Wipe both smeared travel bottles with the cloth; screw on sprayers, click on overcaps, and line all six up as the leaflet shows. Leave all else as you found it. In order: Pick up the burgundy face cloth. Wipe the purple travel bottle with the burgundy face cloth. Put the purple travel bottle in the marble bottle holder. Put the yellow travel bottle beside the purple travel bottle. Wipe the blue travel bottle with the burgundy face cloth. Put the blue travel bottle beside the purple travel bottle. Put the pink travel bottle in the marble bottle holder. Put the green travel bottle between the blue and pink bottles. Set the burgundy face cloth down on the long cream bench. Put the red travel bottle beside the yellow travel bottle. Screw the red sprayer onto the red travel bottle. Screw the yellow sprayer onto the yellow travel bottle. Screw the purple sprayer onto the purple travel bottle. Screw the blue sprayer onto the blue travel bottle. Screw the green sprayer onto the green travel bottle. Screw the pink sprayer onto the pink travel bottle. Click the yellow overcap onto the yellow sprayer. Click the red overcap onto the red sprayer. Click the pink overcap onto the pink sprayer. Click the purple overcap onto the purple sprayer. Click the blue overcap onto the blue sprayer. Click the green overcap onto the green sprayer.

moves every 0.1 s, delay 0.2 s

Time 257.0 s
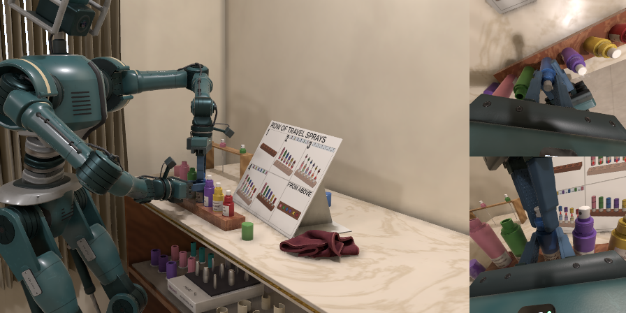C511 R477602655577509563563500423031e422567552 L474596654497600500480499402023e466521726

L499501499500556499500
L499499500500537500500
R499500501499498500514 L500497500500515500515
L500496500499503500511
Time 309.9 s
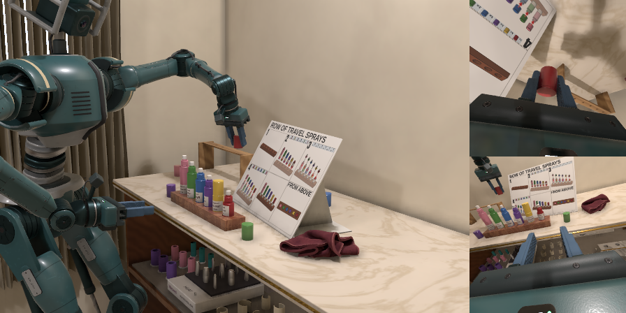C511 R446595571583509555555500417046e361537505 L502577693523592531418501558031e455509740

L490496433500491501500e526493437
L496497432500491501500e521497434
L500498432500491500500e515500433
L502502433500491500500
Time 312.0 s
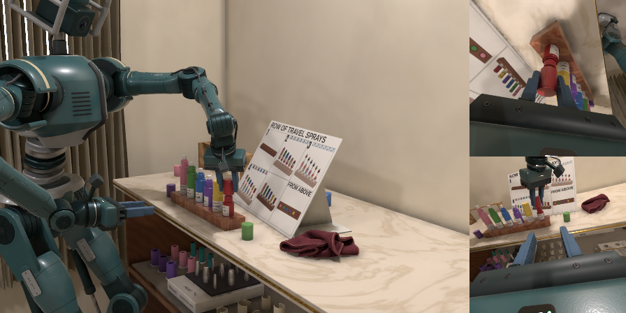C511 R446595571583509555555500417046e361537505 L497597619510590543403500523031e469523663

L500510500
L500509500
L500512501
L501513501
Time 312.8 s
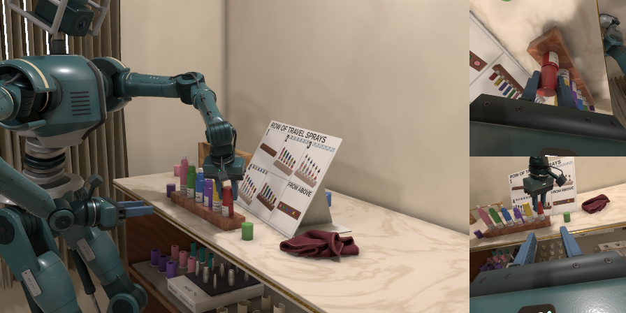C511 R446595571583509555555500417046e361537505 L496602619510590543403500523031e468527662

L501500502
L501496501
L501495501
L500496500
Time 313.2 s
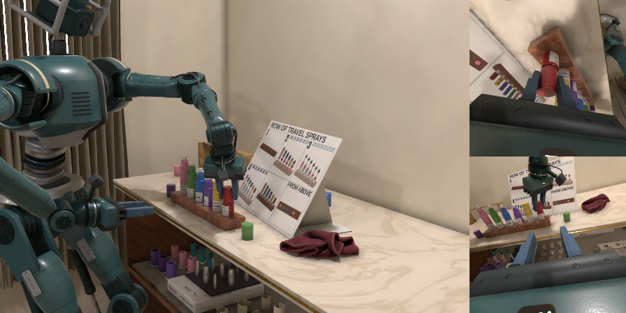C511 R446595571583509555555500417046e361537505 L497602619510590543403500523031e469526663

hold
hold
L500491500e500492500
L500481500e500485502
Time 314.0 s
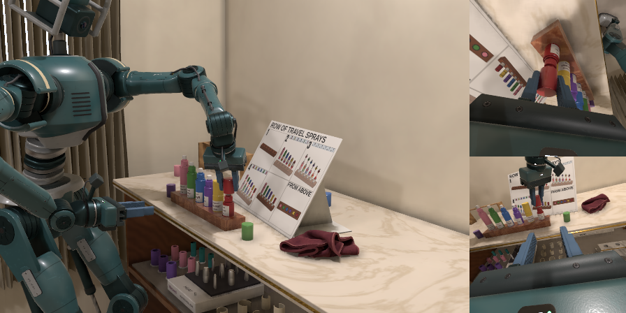C511 R446595571583509555555500417046e361537505 L497594619511590543403501523031e469521664

hold
hold
L500510500
L500520501
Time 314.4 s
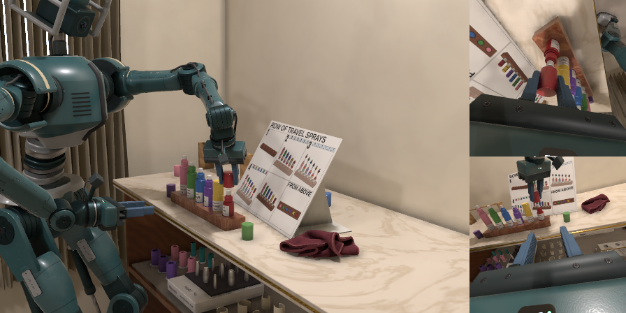C511 R446595571583509555555500417046e361537505 L497591619510590543403500523031e469519664

L500523501
L500520500
L500516499
L500512499
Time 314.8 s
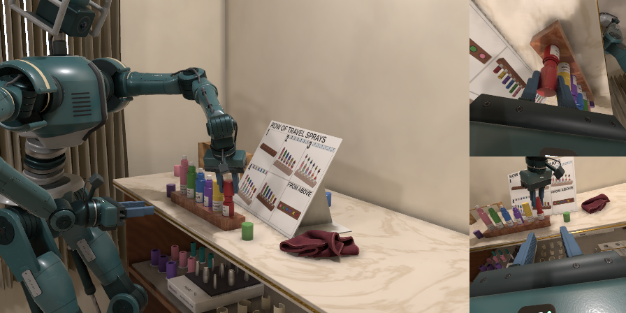C511 R446595571583509555555500417046e361537505 L497598619510590543403500523031e469523663

L500510500
L500509500
L500512501
L501515501
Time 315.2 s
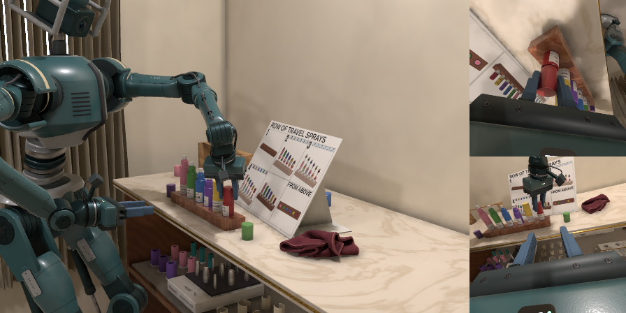C511 R446595571583509555555500417046e361537505 L497602619510590543403500523031e469526662

hold
hold
L501510502
L501501501
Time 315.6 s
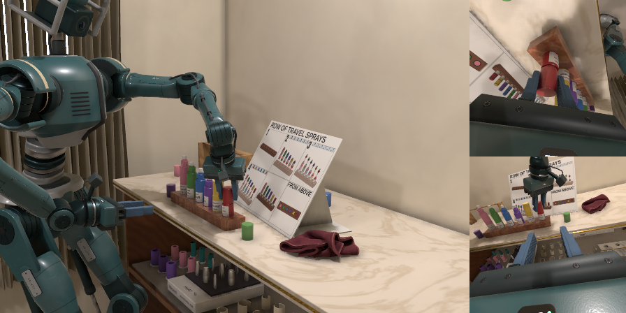C511 R446595571583509555555500417046e361537505 L497603619510590543403500523031e468527662

L501496501e502493503
L501492501e501491502
L500492500
L500496500
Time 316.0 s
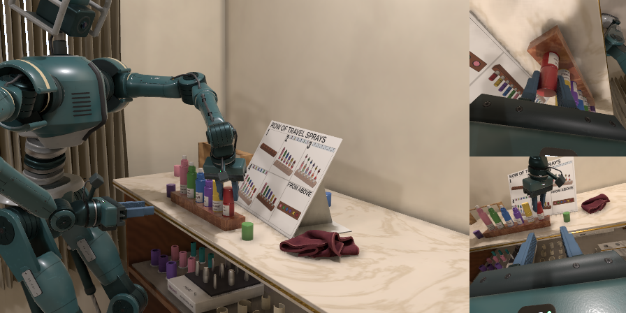C511 R446595571583509555555500417046e361537505 L497602619510590543403500523031e469526662

hold
hold
L500505500
L500509500500500500514
L500508500500500500511
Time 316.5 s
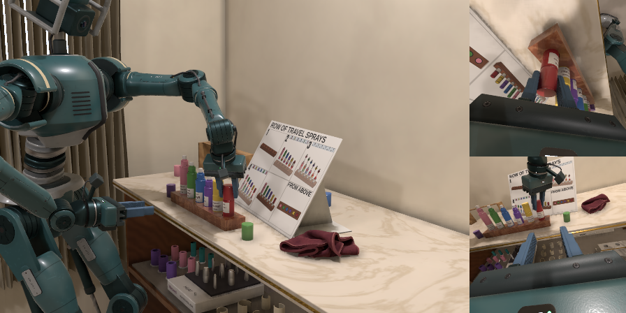C511 R446595571583509555555500417046e361537505 L497600619510590543403500523031e469525663

hold
hold
hold
hold
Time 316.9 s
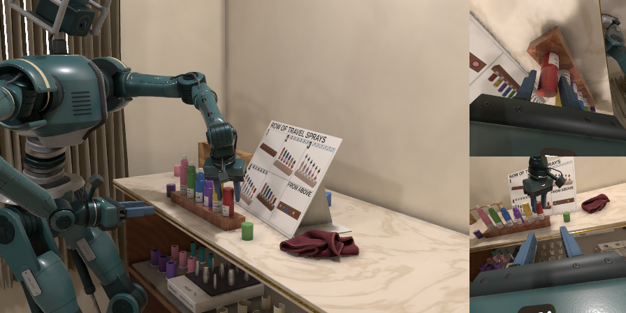C511 R446595571583509555555500417046e361537505 L497603619510590543403500523042e468526662

L500481500
L500462500
L501453500
L500459501e500476505
L500476501e499484502
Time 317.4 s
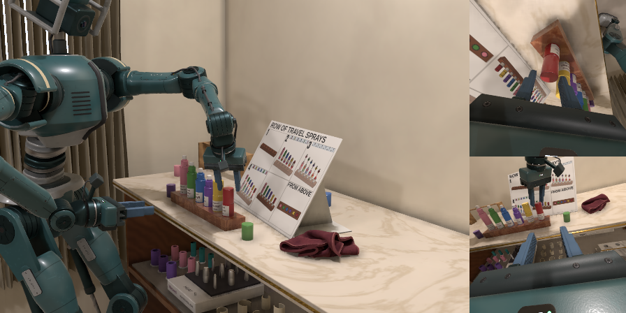C511 R446595571583509555555500417046e361537505 L497593619511590543403501523042e469522664

L499491500
hold
hold
hold
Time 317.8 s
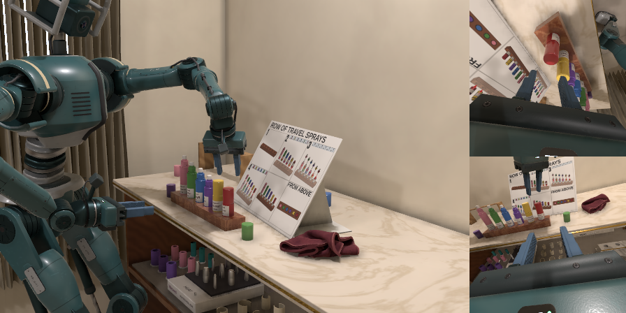C511 R446595571583509555555500417046e361537505 L497584619510590543403500523042e469515665

B502497505
B504492513
B508485522
B510480530
B513475538
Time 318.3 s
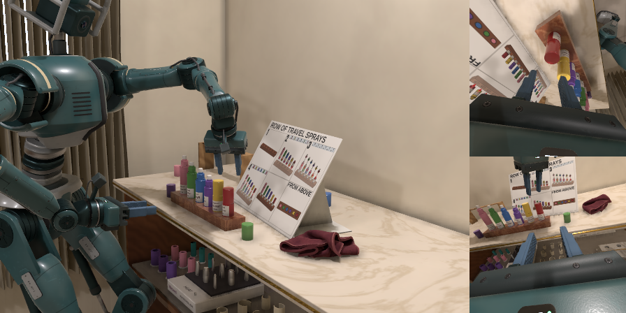C511 R448595571582509557557500418046e364537503 L498584620509590543402500520042e469515665

B516471546
B518468551
B519466554
B520464557
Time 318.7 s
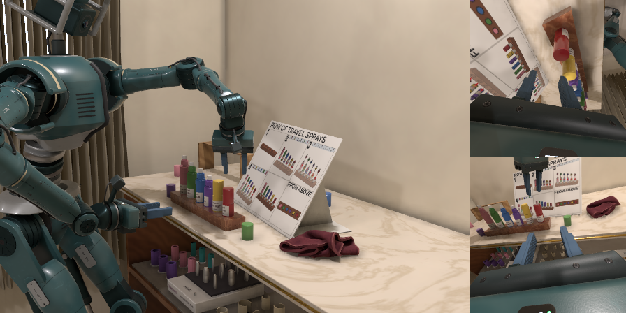C511 R459595568574509566566500425046e381537493 L502584623504590544400500509042e468515665

B521464558
B521465557
B520466554
B518468551
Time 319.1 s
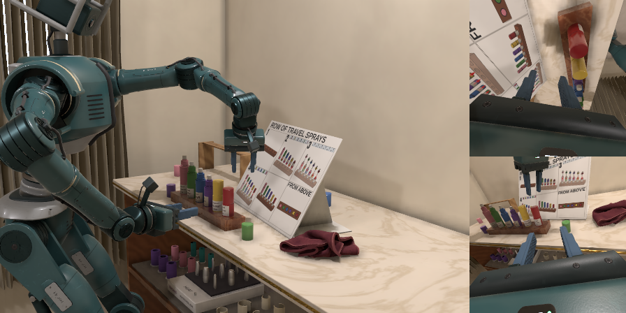C511 R474595568562509578578500437046e409537480 L507584629497590544400500492042e467515664

L500500500 B515471545
B513476539
B511480531
B508486523
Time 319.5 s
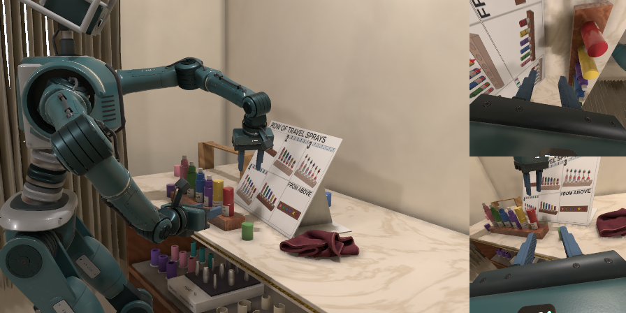C511 R487595569551509586586500449046e436537473 L511584634491590543402500478042e466515664

B504491514
hold
hold
hold
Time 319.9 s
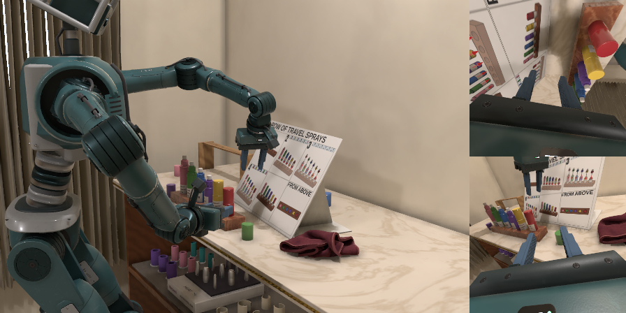C511 R492595570545509589589500454046e450537471 L513584637488590542404500472042e466515664

hold
hold
L492499515
L484498532499500500510
L477501548497500499500
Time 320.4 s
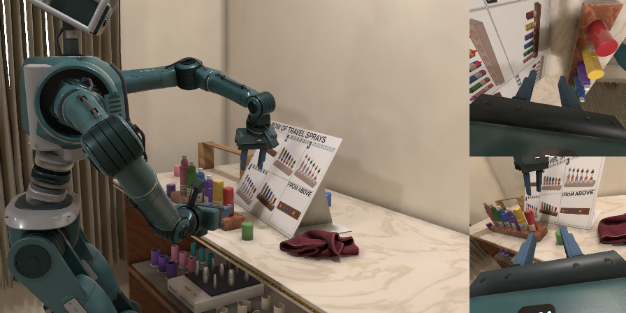C511 R492595570546509589589500454046e450537471 L512584637488590542404500472042e466515663

L473505554495501499500e475492562
L470508557494502499500e468493562
L470510558494502499500e463497559
L471511557494501499500e459501554
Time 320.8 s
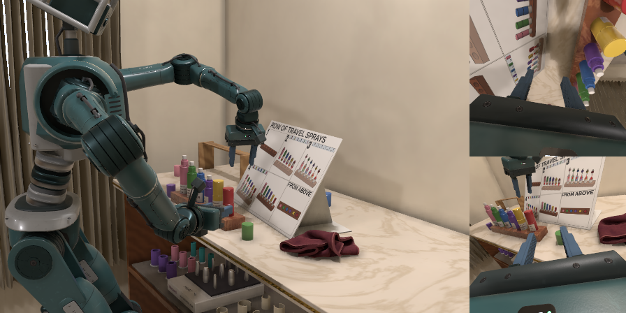C511 R492595570546509589589500454046e450537471 L504585654489592539404500473052e459512684

L471511558495501499500e456505549
L471511558495501499500e452505544
L471511557495501499500
L471511557495501499500
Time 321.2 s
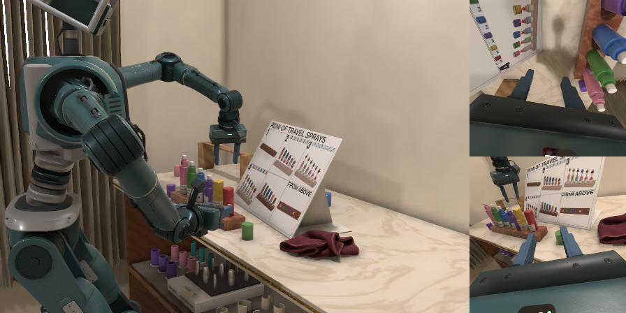C511 R492595570546509589589500454046e450537471 L491590679492595531403500476052e441512708

L471511558495501499500
L471511558495502499500
L471511558495502499500e446512518
L471511558495501499500e450509512
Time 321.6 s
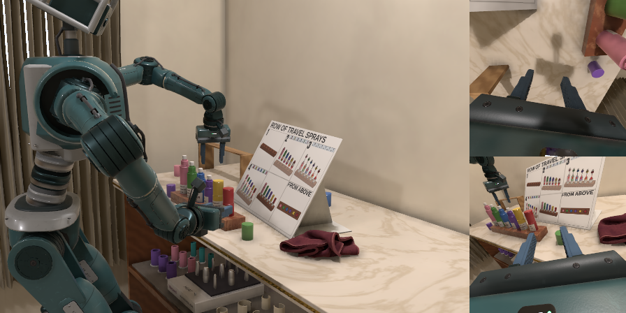C511 R492595570546509589589500454046e450537471 L478594703494597523403499477052e418516723

L471511558495501499500
L471511557495501499500
L471511558495502498500
L471511558495502498500
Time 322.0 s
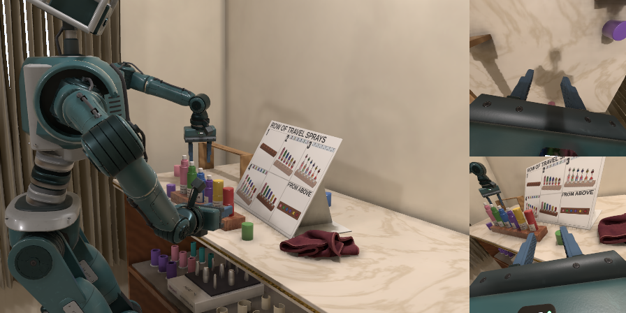C511 R492596570546509589589500454046e450537471 L466599727496599515402499480052e397521728

L470511558495502499500
L471511557496501499500
L472510556496501498500
L476509548496502499500
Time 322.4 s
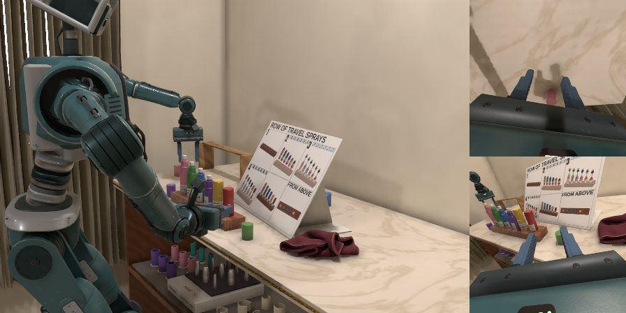C511 R492595570546509589589500454046e450537471 L453604751498600507402499482052e385525729

L481507537497502499500
L491504520
L497501507
hold
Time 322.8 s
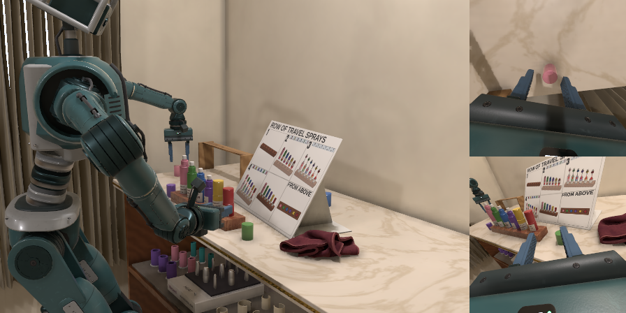C511 R492595570546509589589500454046e450537471 L442608771500600500401500484052e385527729

hold
L499515498
L498530496
L499533497
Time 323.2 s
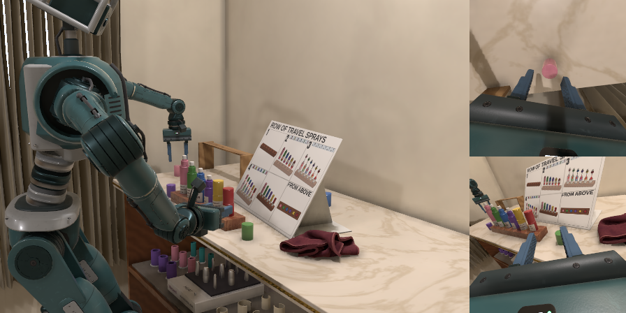C511 R492595570546509589589500454046e450537471 L442608772500600500401500484052e386527729

L500524499
L500512500
hold
L500501500
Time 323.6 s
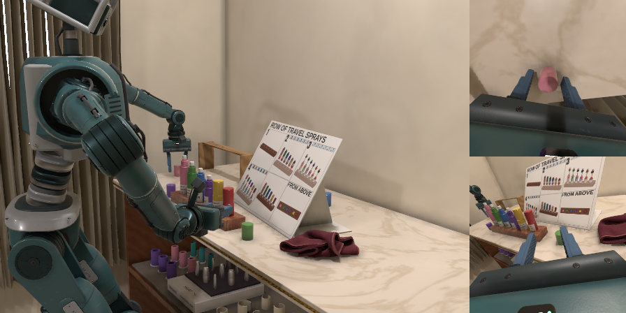C511 R492595570546509589589500454046e450537471 L441619771500600500401500484052e390529729

L500500499500500500460
L500500500500500500460
L500500500500500500460
L500500500500500500460
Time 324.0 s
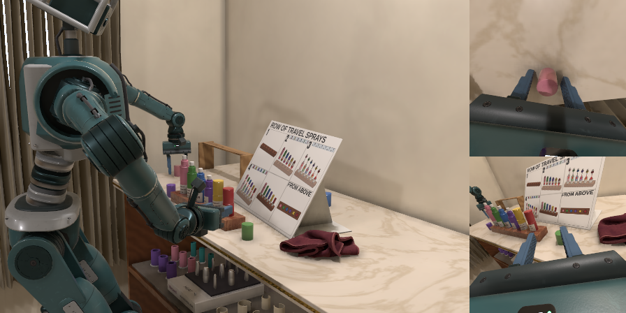C511 R492595570546509589589500454046e450537471 L441620771500600500401500484047e390529729

L501500500500500500467
hold
L500500500
hold
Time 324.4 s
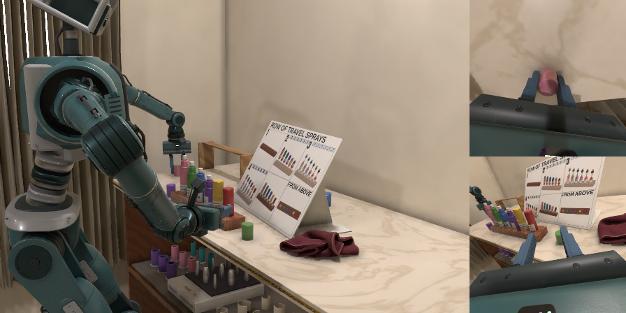C511 R492595570546509589589500454046e450537471 L441620771500600500401500484031e390529729

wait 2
L501483496
L502467489
L504457475
L506458461
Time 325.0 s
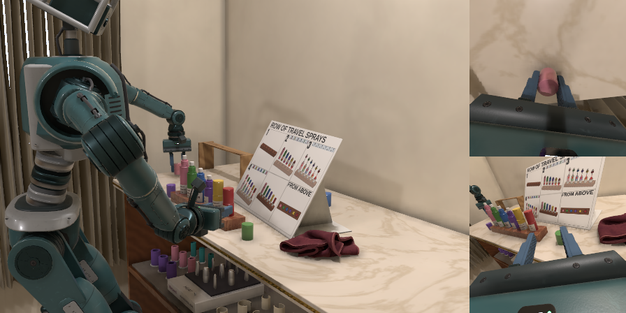C511 R492595570546509589589500454046e450537471 L442616770500600500401500484031e389528729

L509464449
L510472443
L511477440
L511478439
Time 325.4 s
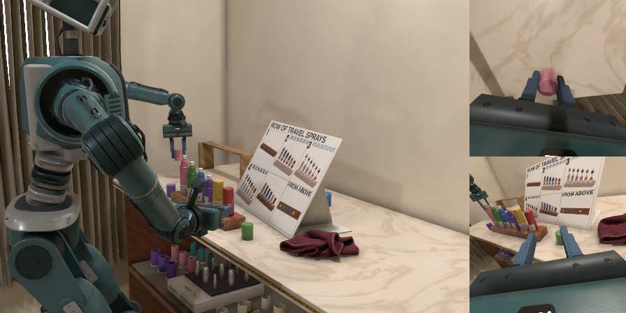C511 R492595570546509589589500454046e450537471 L445600753501600501401501484031e377527728

L511478438498500501500
L510478439
L511479438
L511479438
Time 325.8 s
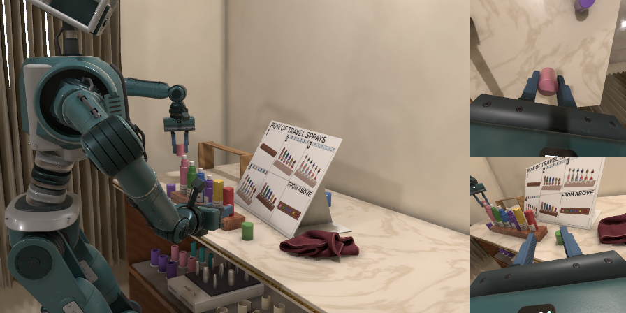C511 R492595570546509589589500454046e450537471 L450590728500600501401500484031e374527727

L511479438
L510479439e531489502
L511480439e539485500
L510484442e542483498
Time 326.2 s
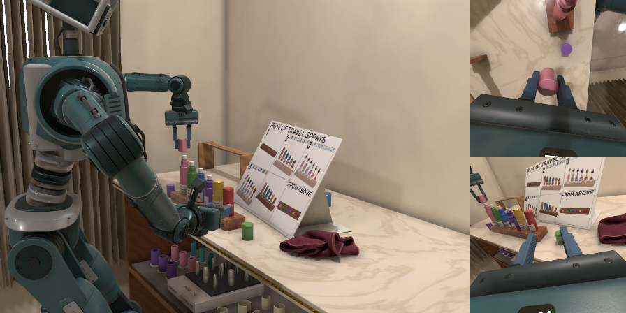C511 R492595570546509589589500454046e450537471 L454581703500600501401500484031e382525729

L508494451
L506502464
L503505481
L502502493499500500500
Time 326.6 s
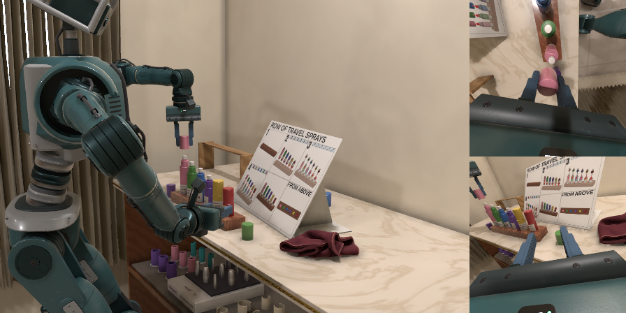C511 R492595570546509589589500454046e450537471 L458576681500600501401500484031e398519728

hold
hold
L499510500
L498520499
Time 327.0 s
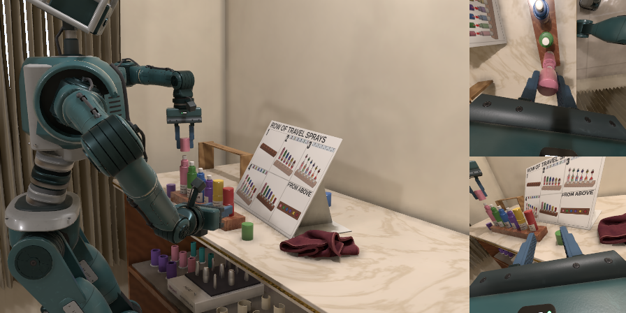C511 R492595570546509589589500454046e450537471 L459577678500600500401500484031e403518727

L499524499
L500521499
L500517499
L500512500
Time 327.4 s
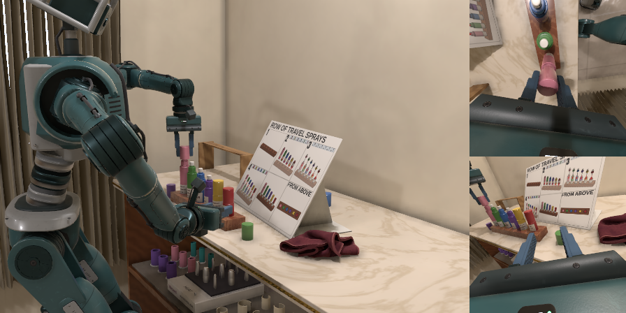C511 R492595570546509589589500454046e450537471 L459585677500600500401500484031e403520728

L500510500
L500509500
L500508500
L500509501
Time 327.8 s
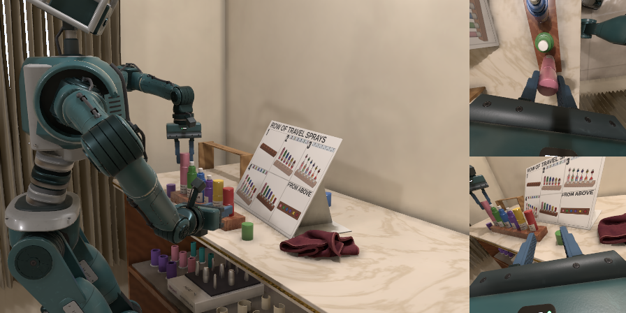C511 R492595570546509589589500454046e450537471 L459589677501600500401501484031e404522727

L500509501
hold
L500505501
L500501501
L500496501
